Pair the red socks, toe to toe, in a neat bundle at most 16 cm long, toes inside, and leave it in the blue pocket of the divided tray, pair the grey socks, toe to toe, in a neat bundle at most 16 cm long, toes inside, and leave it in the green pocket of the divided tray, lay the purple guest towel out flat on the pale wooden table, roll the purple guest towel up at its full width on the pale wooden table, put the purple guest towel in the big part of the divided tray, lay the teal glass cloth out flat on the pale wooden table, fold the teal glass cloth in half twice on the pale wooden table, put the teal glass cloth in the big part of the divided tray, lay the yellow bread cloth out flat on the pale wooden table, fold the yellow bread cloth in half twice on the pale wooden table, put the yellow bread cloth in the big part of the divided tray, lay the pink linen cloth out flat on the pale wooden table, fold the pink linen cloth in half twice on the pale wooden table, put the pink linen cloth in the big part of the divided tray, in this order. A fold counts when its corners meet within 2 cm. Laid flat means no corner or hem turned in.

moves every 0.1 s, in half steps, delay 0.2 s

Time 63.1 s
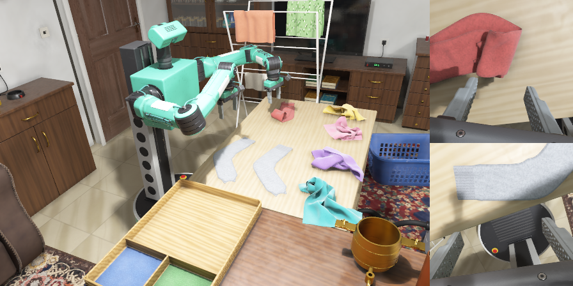C530 R502672616500600501437500422100e462635534 L569690685507600505423508437060e545646772

L498518482510502488495
L498526472516504480500
L502530469519506475497
L503536475521506473500e525498446
L504536483519506473500
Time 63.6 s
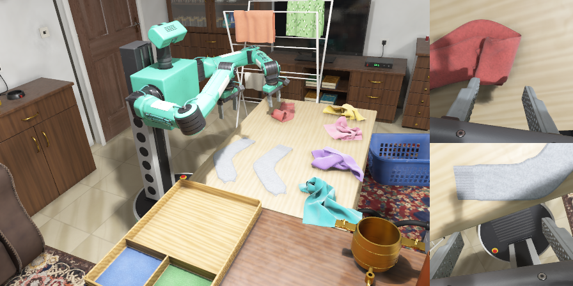C530 R502672616500600501437500422100e462635534 L570695681519597515423524441052e550646765

L506536491516506478500
L507534494510504488500
L506536499505502495500
L508534500502500498503
L508532507
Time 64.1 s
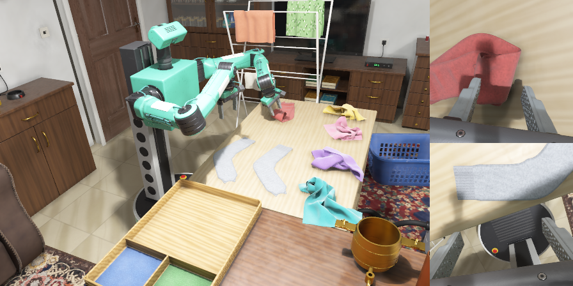C530 R502672616500600501437501422100e462636534 L572705678534591525426542448052e553648757

L508530510500500500495
L507524513
L504516511
L502508508
hold
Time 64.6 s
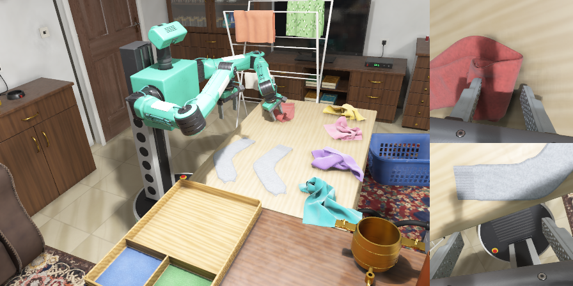C530 R502672616500600501437501422100e462636534 L574712680534591525426542448050e552652759

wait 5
L498500500
L500502500
L500502500
L500502502500500500494
L503504503
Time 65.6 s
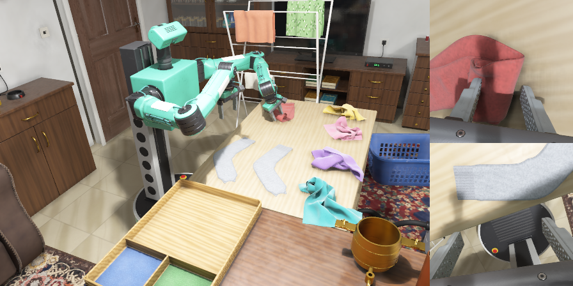C530 R502672616500600501437501422100e462636534 L574713681534591525426542448050e552652759

L503504505500500498491
L503502503
L503502503500500500490
L505502505500500500490
L503500503500500500497
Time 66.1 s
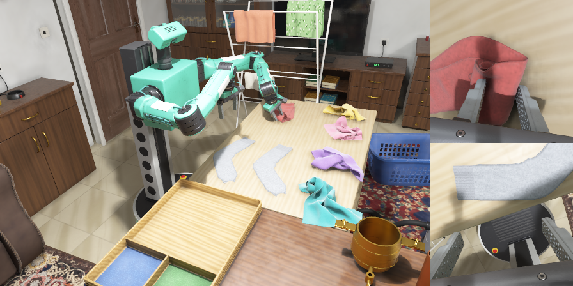C530 R502672616500600501437501422100e462636534 L575714681535590524426543448030e552652760

L501500504
L503500503500500500493
L503502503
L503502503500500500494
L503502503
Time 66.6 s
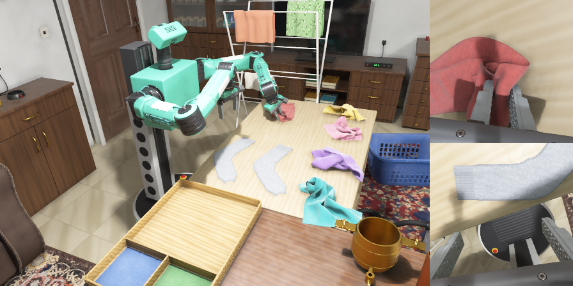C530 R502672616500600501437501422100e462636534 L577714683535591524426542448020e551653761

L503504503500500500494
L503504503
L500502502500500502496
hold
hold
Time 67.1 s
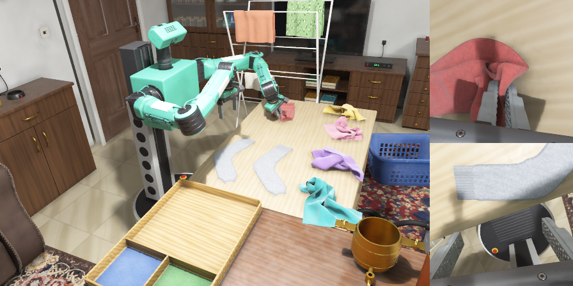C530 R502672616500600501437501422100e462636534 L578714683535590524426543448009e551653761

hold
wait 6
L500492500495498505500
L500486502490494510500
L501478504485490517500
L501474506482488522500
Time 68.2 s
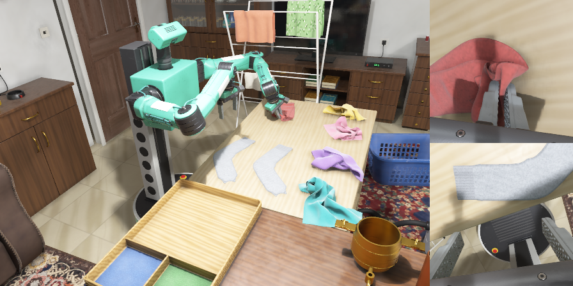C530 R502672616500600501437501422100e462636534 L578713683532592523425540447009e551652763

L502470508479488525500
L502472510479486525500
L505474513478486523500
L507474515476486523500
L508476519476488523500
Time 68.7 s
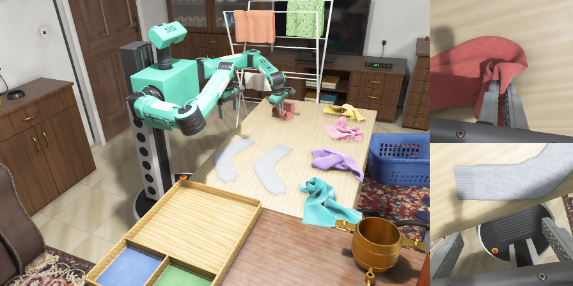C530 R502672616500600501437501422100e462636534 L579707685511599509426514434008e547652770

L509478521476486523500
L509484521476486521500
L508490519476486521500
L510496520476486520500
L513500522474484520500
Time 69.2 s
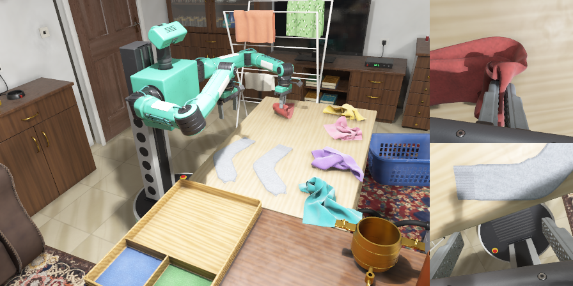C530 R502672616500600501437501422100e462636534 L581702690491599488435485426008e541653779

L513504524473484518500
L514508526473484518500
L511508524473486518500
L511512522473486518500e484504520
L510516520473486518500
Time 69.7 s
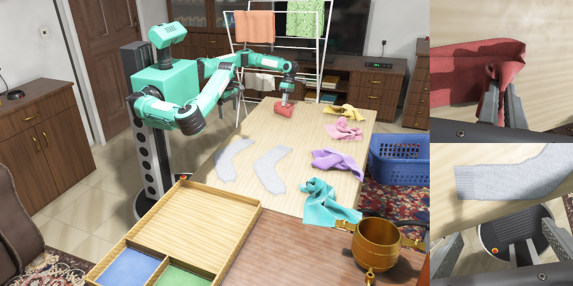C530 R502672616500600501437501422100e462636534 L585704696477590464450457425008e535656786

L509520521473488516500
L508520517478490513500
L506516511483494508500
L503508503491496504500
hold
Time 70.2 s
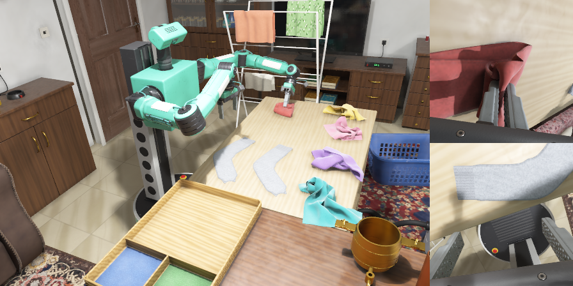C530 R502672616500600501437501422100e462636534 L588709702470576442465435432008e532658791

hold
hold
hold
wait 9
L498494500500500500509
L501492504500502498519
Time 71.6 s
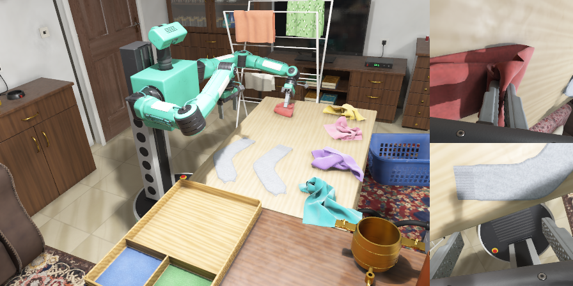C530 R502672616500600501437500422100e462636534 L589710702470574440467433433008e531658791

L505488513
L509486521500500500504
L511482522502500500500
L511478522505500497508
L506466519514500491500
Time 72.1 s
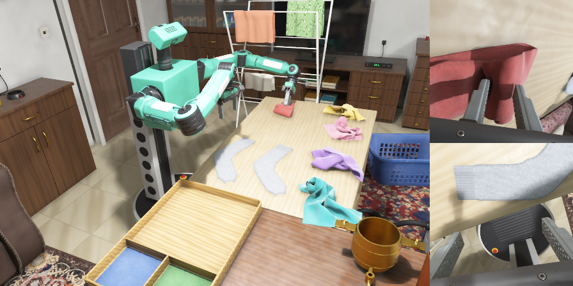C530 R502672616500600501437500422100e462636534 L591707706470575441466433433031e531658791

L501454516524500487507
L500448510530500485500
L502452508532500485503
L498462502532500485500
L494470499532500485503
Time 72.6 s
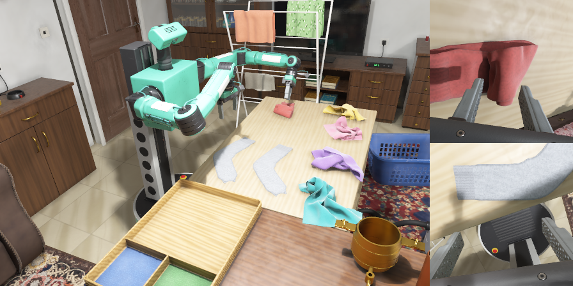C530 R502672616500600501437501422100e461636534 L592697710479588457460452422049e531654791

L486476493532500485500
L481478486531500483503
L473480477531500483500
L467482470530500485504e523482473
L459486462530500485500
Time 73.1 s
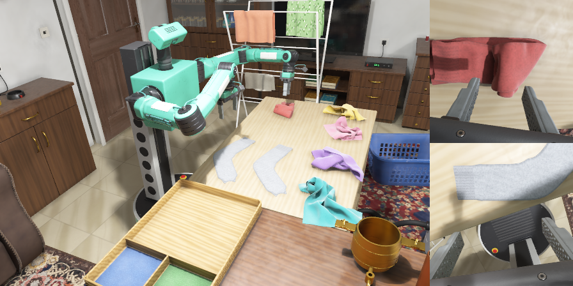C530 R502672616500600501437500422100e462636534 L589691707493598483456482412055e535651787

L456488456530500485500
L461494461526500488500
L471494471519500492500
L483496485
L491496494502500500504
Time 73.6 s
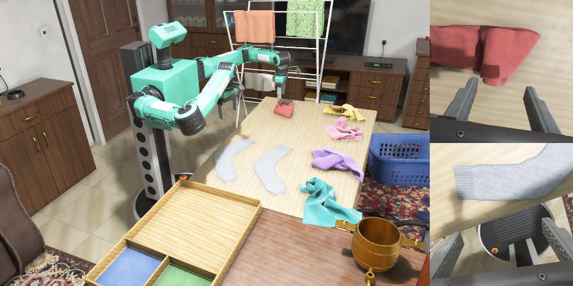C530 R502672616500600501437500422100e462636534 L580689698504600507455508411059e541647779

hold
L498498500500502500497
hold
hold
L498498498
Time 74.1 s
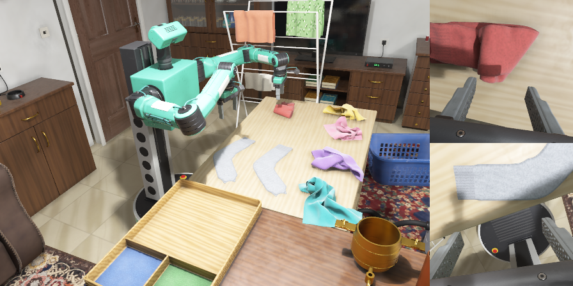C530 R502672616500600501437500422100e462636534 L579689697504600508454509411060e542647778

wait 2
L496502493503504497500
L497508484509510492503
L497516476514518489500
L498522474519522486493
L498526474521524485500
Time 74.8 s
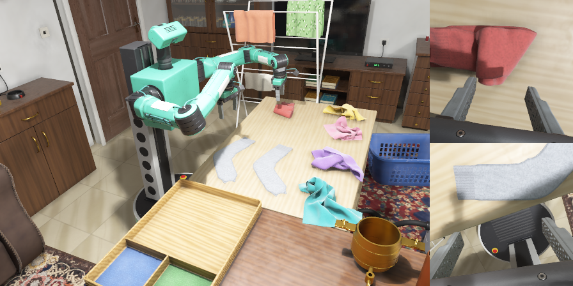C530 R502672616500600501437500422100e462636534 L579691695509599512449515415063e544648775

L499526476521524485500
L500528480519524484500
L501528485519524484497
L503530493514518489500e510502479
L503530497509512494500
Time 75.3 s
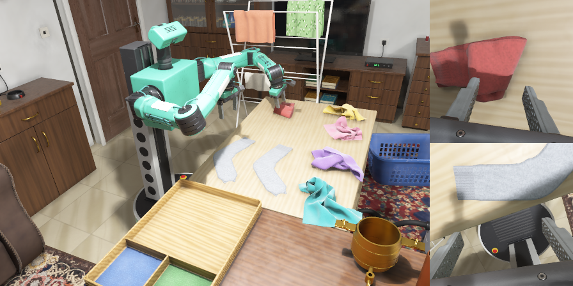C530 R502672616500600501437500422100e462636534 L580699689527593526436538433053e549649766

L506530501
L507532505502502498500
L510532508
L508530510
L506524511
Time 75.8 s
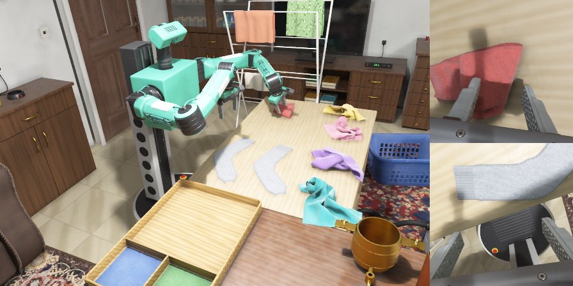C530 R502672616500600501437500422100e462636534 L582707690531591529434542438053e549651765

L504518509
L501510506
L498502502
hold
hold
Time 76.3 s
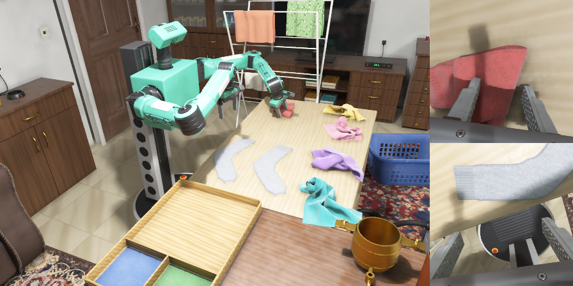C530 R502672616500600501437501422100e462636534 L583712692531591529434542438053e549653767

hold
L498500500
hold
L500502500
L500502502500500500494
L501502504
L503500503500500500494
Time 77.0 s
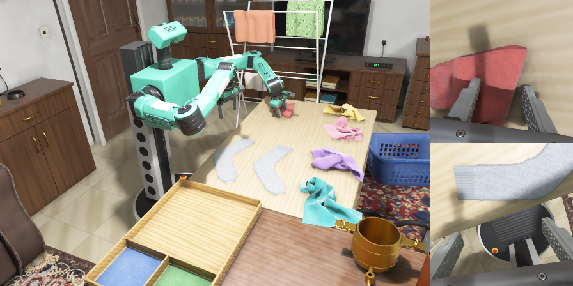C530 R502672616500600501437501422100e462636534 L584713692531591529434542438047e549653767

L503500503
L503500503500500500490
L503502505500500500490
L503504505500500500497
L503504505
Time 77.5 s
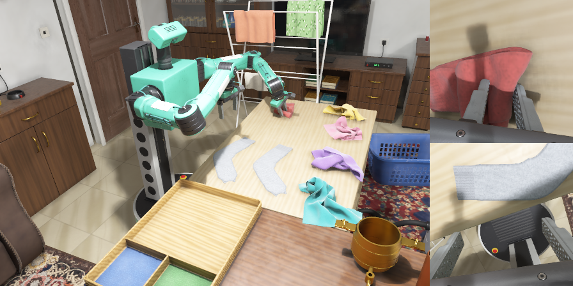C530 R502672616500600501437501422100e462636534 L585713693531591528434542438031e548653768

L505504505500500500492
L505504505
L503502505500500500496
L501500504
L501500504500500500493
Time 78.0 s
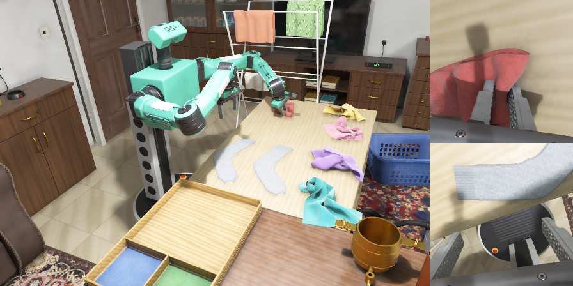C530 R502672616500600501437501422100e462636534 L586715695531591529434542438017e548654768

L503502503
L501502504500500500494
L498502502500500500495
L498500500
hold
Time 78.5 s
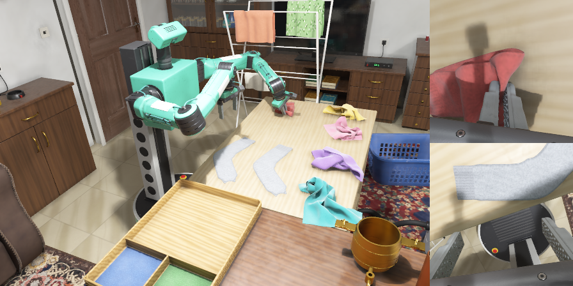C530 R502672616500600501437501422100e462636534 L587715695531591529434542438008e547654769

L498502500
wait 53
L500490500495496503500
L500482502490492508500
L501470506484488514500
L502462508481486518500
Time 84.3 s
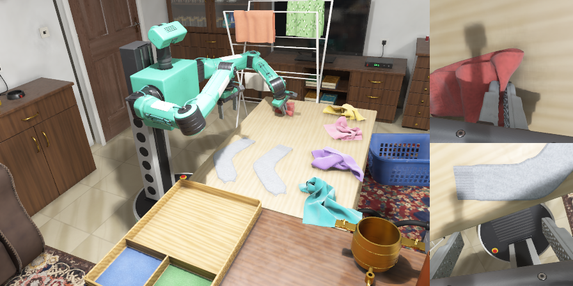C530 R502672616500600501437501422100e462636534 L587713695528592526434538435008e547654770

L504458511477486519500
L505462513476486520500
L504466520476484520500
L507466525475484518500
L510470529475484518500
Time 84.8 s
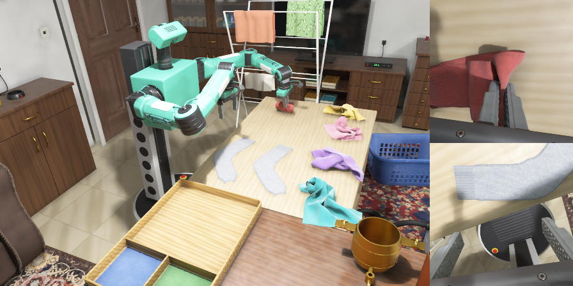C530 R502672616500600501437501422100e462636534 L589704699509599510439513422007e543652777

L508476529475482518500
L509486531475482516500
L511492532474482514500
L513502534474482514500
L514508536474482514500
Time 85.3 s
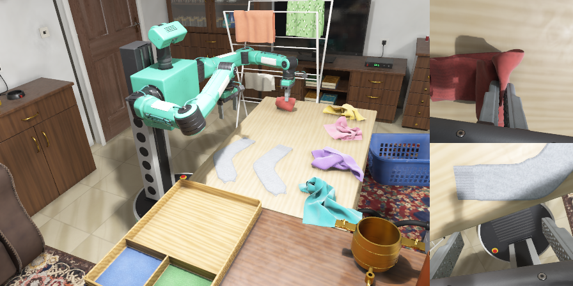C530 R502672616500600501437501422100e462636534 L592700707494599487452486413007e536652785

L514512538474482512500
L512514536474482512500
L509516535475484509500
L509518533475486509500
L506524529475488507500
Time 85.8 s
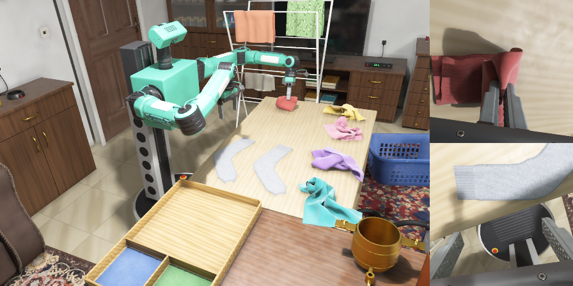C530 R502672616500600501437501422100e462636534 L596703716487592464468462413007e529654793

L506528527477488507500
L505526522483490506500
L505520513488494503500
L501510504494498501500
hold
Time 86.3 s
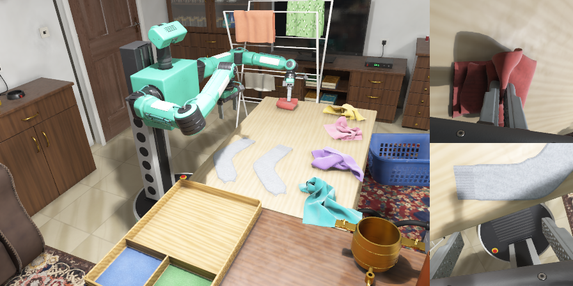C530 R502672616500600501437501422100e461636534 L598710722486584447479445419007e525656797

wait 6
L498498500
hold
L498498500498498500509
L498494500
L499490506500500500511
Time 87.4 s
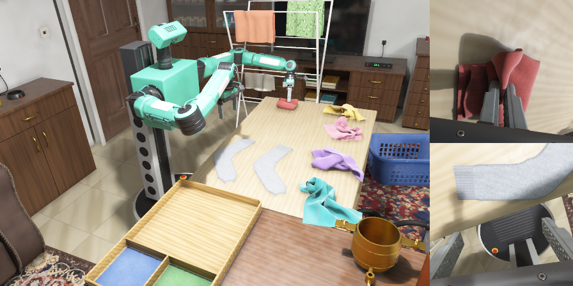C530 R502672616500600501437501422100e461636534 L598710723486583446479444420016e525656797

L501484516
L502478520506500499506
L502472520509500496500
L501464512515500495511
L497452505523500495500
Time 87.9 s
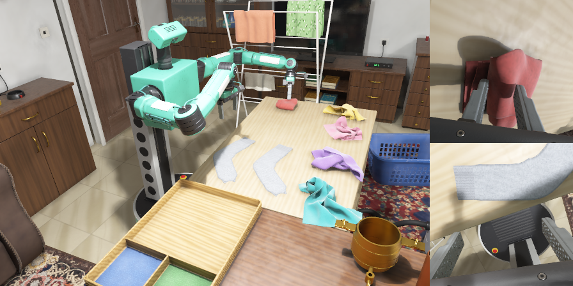C530 R502672616500600501437500422100e461636534 L599707727487585449479447418033e524655798

L495444497529502494515e517484486
L495446495533502491500e521482483
L492452491533504491516
L486460483531506491500
L480462474530506489517
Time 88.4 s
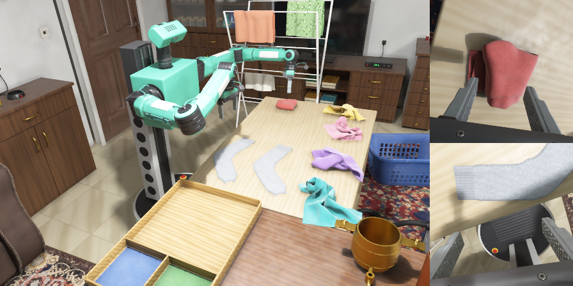C530 R502672616500600501437500422100e462635534 L598695727492596471475470408075e527651795

L472466465532506489500
L472470463529506492508
L477476468523506493500
L483484479516504497500
hold
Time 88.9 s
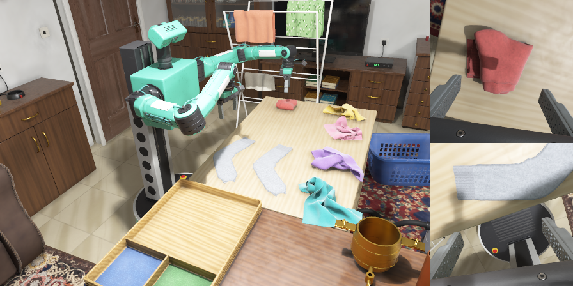C530 R502672616500600501437501422100e462635534 L593687719500600497468497405100e533649789

hold
hold
hold
L497516503500502500503
L497538507500506498508
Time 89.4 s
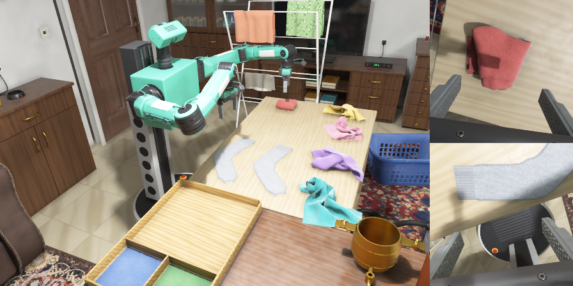C530 R502672616500600501437500422100e462635534 L592686718500600500468500405100e534649788

L497560515500510498500
L498570519500510498510
L499570513500510500500
L499562504e498506502
L498552500
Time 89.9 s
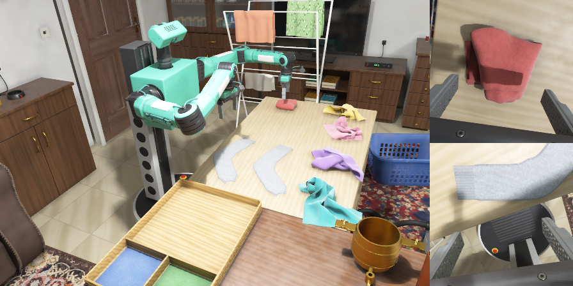C530 R502672616500600501437500422100e462635534 L592701721501600500461500408110e531652791

L494546499
L494542499
L496536499
L500524498500502498500
L500514500
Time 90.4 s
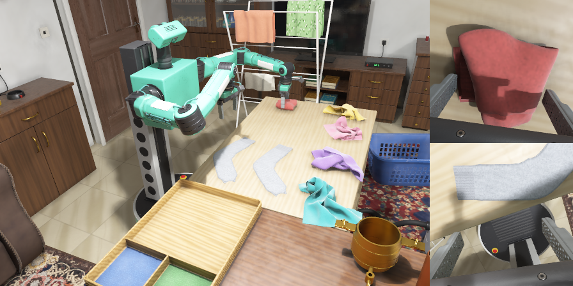C530 R502672616500600501437500422100e462635534 L592714721500600500460500408110e531654791

hold
hold
L498498498
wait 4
L498500498
hold
L498500500
L498500500500500500497
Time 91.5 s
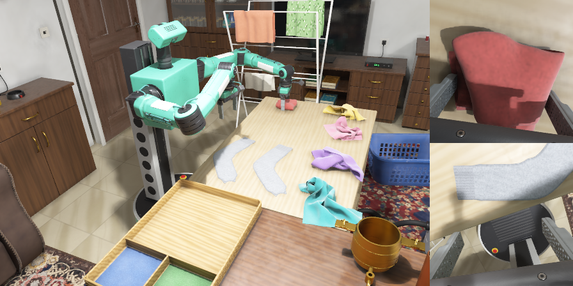C530 R502672616500600501437501422100e462635534 L592716721501600500459500409110e531655791

L498500500498500500496
hold
L498500498500500500497
hold
L496500499500500500497
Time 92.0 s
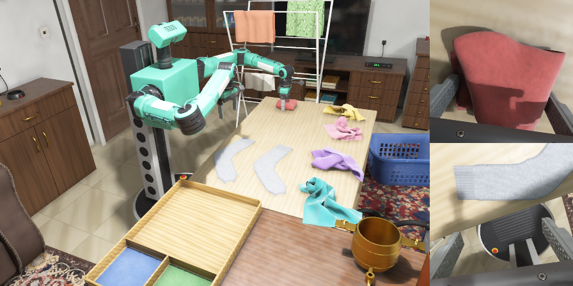C530 R502672616500600501437501422100e462635534 L592716721501600500459500409103e531655791

hold
hold
L498498498498500502497
L498500498
L498500498498500500497
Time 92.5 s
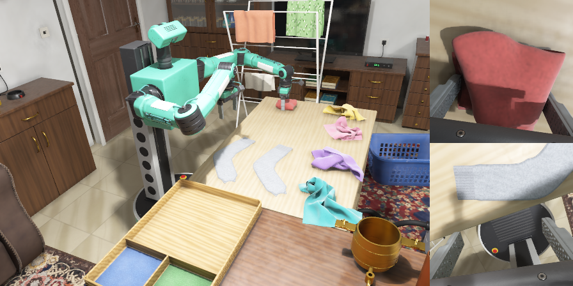C530 R502672616500600501437501422100e462635534 L592716721501600500459500409097e531655791

hold
L498500498500500500497
hold
L498500498500500500497
hold
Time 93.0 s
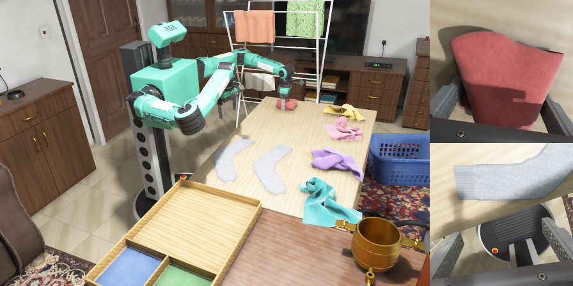C530 R502672616500600501437501422100e462635534 L592716721501600500459500409091e531655791

L498498498498500500497
hold
L498500500498500500497
L498500500500500500500
L496500499500500500497
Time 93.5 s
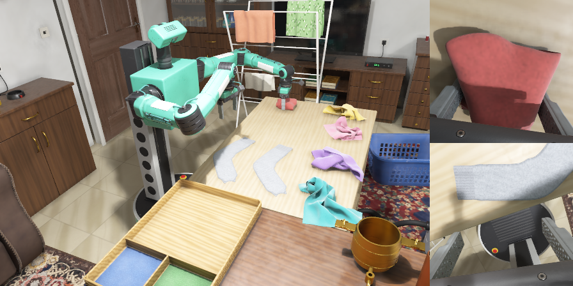C530 R502672616500600501437500422100e462635534 L592716721501600499459500409083e531655791

hold
L498500500500500500497
hold
L498500498500500500497
hold
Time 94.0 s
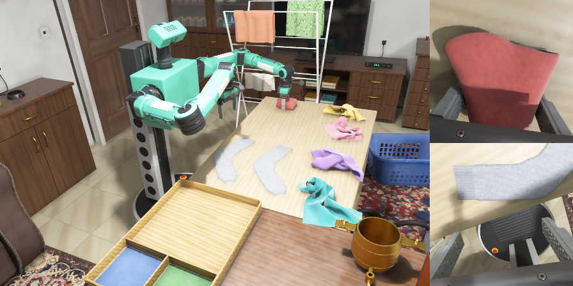C530 R502672616500600501437501422100e462635534 L592716721501600500459500409077e531655791

L498498498498500500497
hold
L498500500500500500497
hold
L498500498500500500497
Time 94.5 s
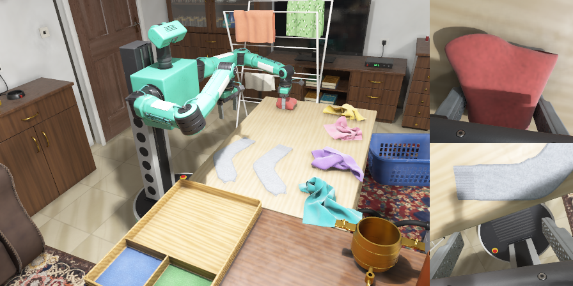C530 R502672616500600501437500422100e462635534 L592716721501600500459500409068e531655791

hold
L498500498498500500497
hold
L496500501500500500497
hold
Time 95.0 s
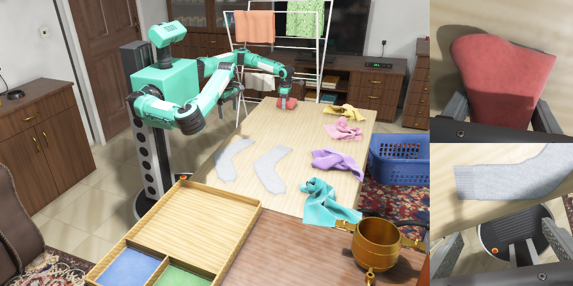C530 R502672616500600501437501422100e462635534 L592716721501600499460500409063e531655791

L498500498500500500497
hold
L498498498500500500497
hold
L498500498500500500497
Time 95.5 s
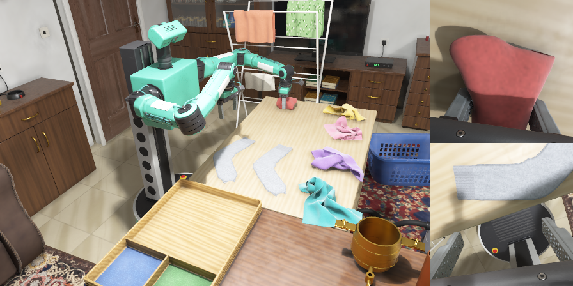C530 R502672616500600501437501422100e462635534 L592716721501600500460500409054e531655791

hold
L498500498500500500497
hold
L498500500498500500497
hold
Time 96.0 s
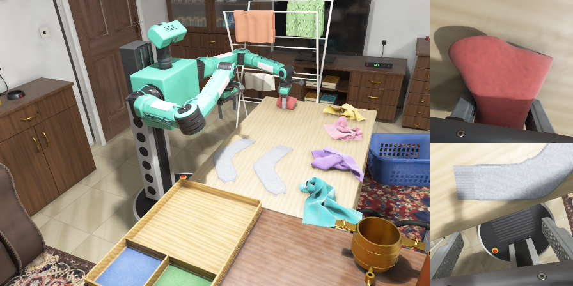C530 R502672616500600501437501422100e462635534 L592716721501600500460500409049e531655791

L498500500500500500497
hold
L496498499500500502497
hold
L498500498500500500497
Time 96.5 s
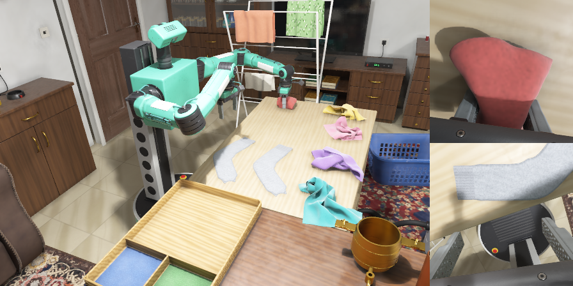C530 R502672616500600501437501422100e462635534 L592716721501600500460500409041e531655791

hold
L498500500500500500497
hold
L498500500500500500497
hold
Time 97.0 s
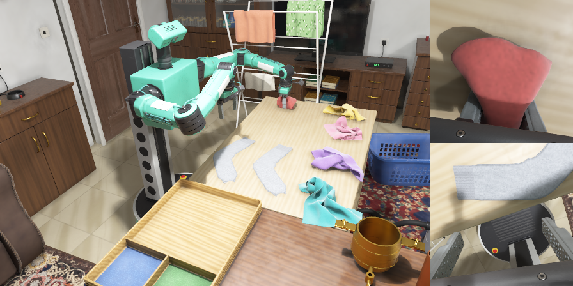C530 R502672616500600501437501422100e462635534 L592716721501600499459500409036e531655791

L498498498500500500497
hold
L498500498
hold
hold
hold
